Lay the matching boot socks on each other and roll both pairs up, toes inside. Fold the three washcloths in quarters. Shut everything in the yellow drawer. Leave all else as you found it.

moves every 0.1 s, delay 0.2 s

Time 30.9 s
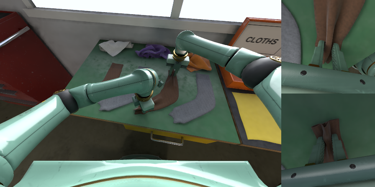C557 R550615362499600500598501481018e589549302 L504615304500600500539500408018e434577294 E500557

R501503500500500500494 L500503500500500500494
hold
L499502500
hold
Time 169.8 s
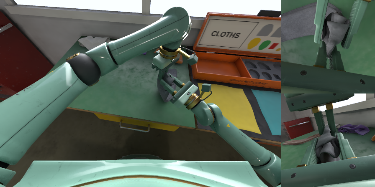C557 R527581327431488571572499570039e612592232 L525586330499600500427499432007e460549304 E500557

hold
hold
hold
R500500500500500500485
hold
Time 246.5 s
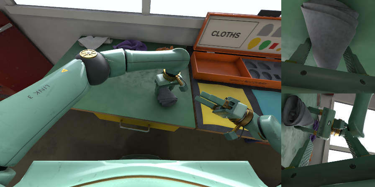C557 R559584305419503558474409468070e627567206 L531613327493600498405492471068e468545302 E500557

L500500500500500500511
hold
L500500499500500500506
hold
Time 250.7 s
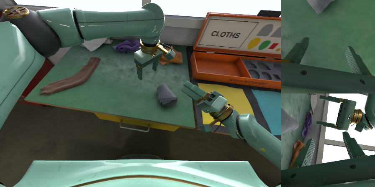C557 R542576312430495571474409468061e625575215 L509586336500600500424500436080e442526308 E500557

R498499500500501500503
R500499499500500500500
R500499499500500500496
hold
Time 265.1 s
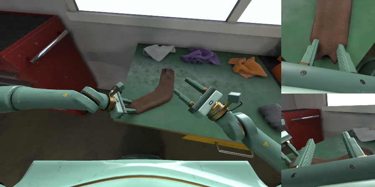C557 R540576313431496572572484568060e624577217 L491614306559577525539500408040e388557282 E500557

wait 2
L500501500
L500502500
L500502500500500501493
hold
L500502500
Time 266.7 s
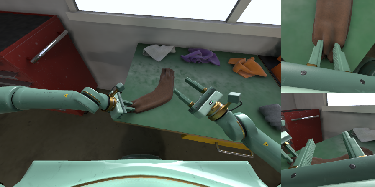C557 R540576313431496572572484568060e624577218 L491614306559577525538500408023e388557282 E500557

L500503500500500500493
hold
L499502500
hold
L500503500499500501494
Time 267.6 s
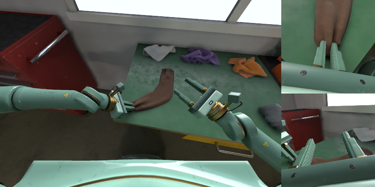C557 R540576313431496572572484568060e624577218 L491614306559577524538500408011e388557282 E500557

L500502500500500500497
hold
L500503500
hold
hold
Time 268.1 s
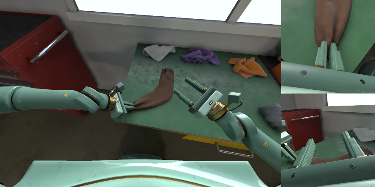C557 R540576313431496572572484568060e624577218 L491614306560577524538500408008e388557282 E500557

hold
L499502500
hold
hold
L500503500
hold
hold
L500502500
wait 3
L500503500
hold
hold
L500502500
hold
hold
L499503500
hold
hold
L500502500
hold
L500503500
hold
hold
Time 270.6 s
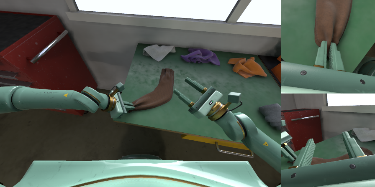C557 R540576313431496572572484568060e624577218 L491614306560576524538500408008e388557282 E500557

L500502500
hold
hold
L499503500
hold
hold
L500502500
hold
L500503500
hold
hold
L500502500
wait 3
L500503500
hold
hold
L500502500
hold
hold
L499503500
hold
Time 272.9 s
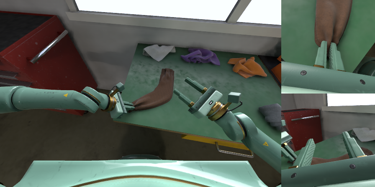C557 R540576313431496572572484568060e624577218 L491614306560577524538500408008e388557282 E500557

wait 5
L501497501499500504500
L503493501497499508500
L506487502496499511500
L508483502495500513500
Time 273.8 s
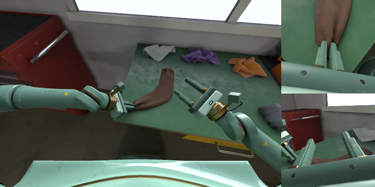C557 R540576313431496572572484568060e624577218 L491613306557579524538500408007e389556283 E500557

L508480503495500514500
L508480504494499514500
L509481504495498512500
L510482504495498510500
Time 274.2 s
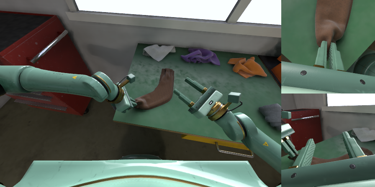C557 R540576313431496572572484568060e624577217 L494606307542589518539500408007e398548294 E500557

L512482505495497508500
L513483505496497508500
L514482505496497508500
L514482505496497508500
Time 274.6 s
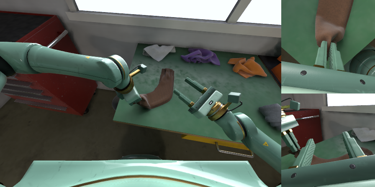C557 R540576313431496572572484568060e624577217 L499599309528595512543499410007e410537302 E500557

L514482505495497508500
L513483504495497508500
L514485505496496507500
L515486507496495507500
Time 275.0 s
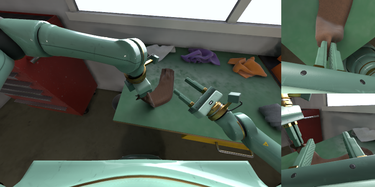C557 R540576313431496572572484568060e624577217 L504592311516598507547499412007e422527306 E500557

L516488509496494507500
L516489509497494506500
L517490510497494506500
L517490510496493506500
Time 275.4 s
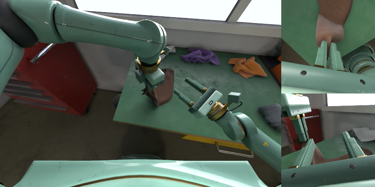C557 R540576313431496572572484568060e624577217 L511586315506600502553498415007e435519307 E500557

L518490510496493506500
L518490510497494506500
L518490509497494506500
L517490508496494506500
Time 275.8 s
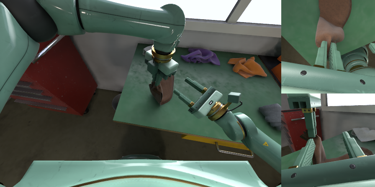C557 R540576313431496572572484568060e624577217 L518582319497600496561499421007e448516307 E500557

L514492507497495505500
L510495504499496503500
L505497502500498501500
hold
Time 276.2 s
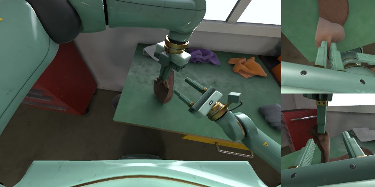C557 R540576313431496572572484568060e624577217 L524578322489599490567500426007e462514304 E500557

L500499499500500500500
L500500499
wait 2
R497503499499500502500
R494507499497500503505
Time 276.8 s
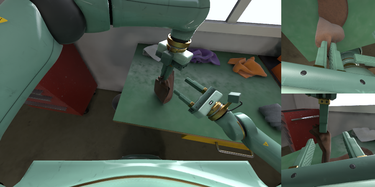C557 R540576313431496572572484568060e624577217 L525578323489599490568501427007e464514303 E500557

R490509500496500505500
R487510501496500506497
R486508504497500506500
R487506508499500506500
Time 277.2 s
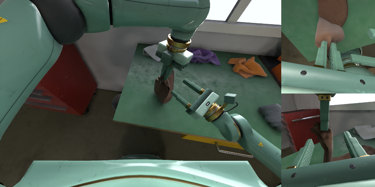C557 R538579313431495572572489568065e622580217 L525578323489599490568501427007e464514303 E500557

R487503511500499505500
R486502513500499504500
R486501514500500504500
R486500513501500504500
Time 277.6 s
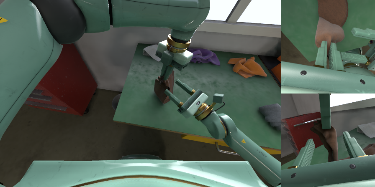C557 R532581316432491572573497568062e616587221 L525578323489599490568501427007e464514303 E500557

R489499510
R492499507500499502500
R496500503
hold
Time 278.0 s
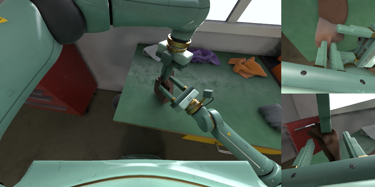C557 R526581322432487572573500569062e610593226 L525578323489599490568501427007e464514303 E500557

hold
hold
hold
R500500500500500500488
hold
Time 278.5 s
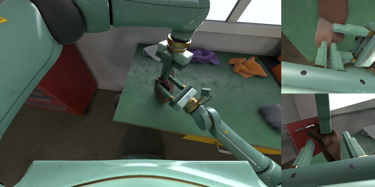C557 R525582323432486572572501569062e610593228 L525578323489599490568501427007e464514303 E500557

hold
hold
R499499499500500500480
hold
hold
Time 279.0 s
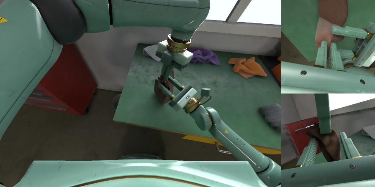C557 R525582323432486572572501569050e610593228 L525578323489599490568501427007e464514303 E500557

hold
R500500500500500500490
R500500500500500500490
R500499500500500500490
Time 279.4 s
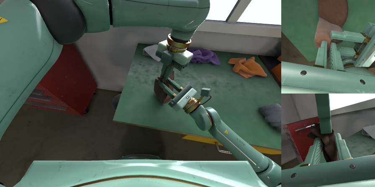C557 R525582323432486572572502569030e610594228 L525578323489599490568501427007e464514303 E500557

hold
R500499500500500500497
hold
R500500500500501500495
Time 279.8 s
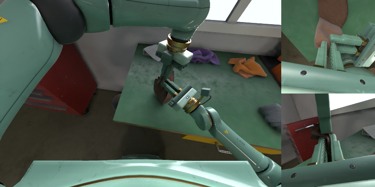C557 R525582323432486572572502569011e610594228 L525578323489599490568501427007e464514303 E500557

R500500500500501500495
R500499500 L499500499500500500495
hold
hold
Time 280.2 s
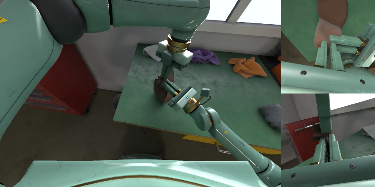C557 R525582323432486572572502569008e609594228 L525578323489599490568501427007e464514303 E500557

R500499500501500500500
hold
hold
hold
hold
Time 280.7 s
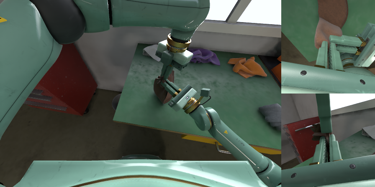C557 R525582323432486572572501569007e609594228 L525578323489599490568501427005e464514303 E500557

L499499499499500500514
L499498500499500500540
L499495501500501500530
L498491502501502499513
L497486503503507496500
L496482505504512494512
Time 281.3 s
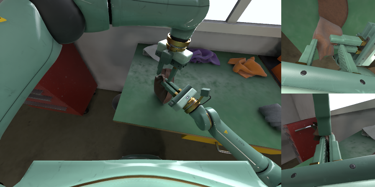C557 R525582323432486572572501569007e609594228 L525577323489599490568500427046e464514303 E500557

L495480506505515492500
L494482507505515492504
L492488508503516494500
L491494507501517496504
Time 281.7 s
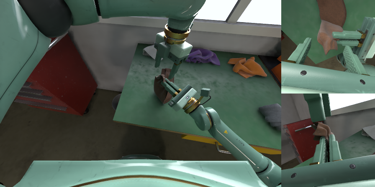C557 R525582323432486572572501569007e609594228 L524570325496600496556499417070e457511304 E500557

L489499507500518497500
L488501506500518497504
L487502506500517497500
L487502507500517496505
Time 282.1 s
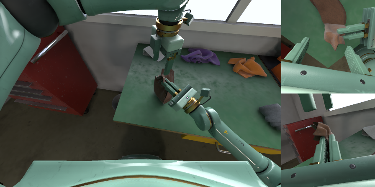C557 R525582323432486572572501569007e609594228 L520567328503600499534498406078e450513306 E500557

L487502507500517496500
L487502506500518497504
L487502505500518497500
L487501505500517497504
